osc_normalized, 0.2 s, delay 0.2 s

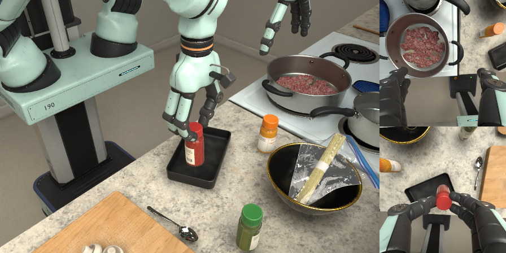R 695 -64 151, 1 0 -100, 0 -100 0, 28, tips 0 -25 175, 15 23 177, -15 26 177. L 659 331 217, 0 0 -100, 0 -100 0, 152, tips 0 92 177, 15 -91 178, -15 -91 178. Camera 1070 -474 597, -54 56 -63, 72 69 1

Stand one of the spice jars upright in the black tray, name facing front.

[-0.004, -0.006, -0.033, 0.000, 0.000, 0.000, 0.83, 0.000, 0.000, 0.000, 0.000, 0.000, 0.000, 0.000, 0.000, 0.000, 0.000, 0.000, 0.000, 0.000, 0.000, 0.000, -1.00, 0.000, 0.000, 0.000, 0.000, 0.000, 0.000, 0.000, 0.000, 0.000]
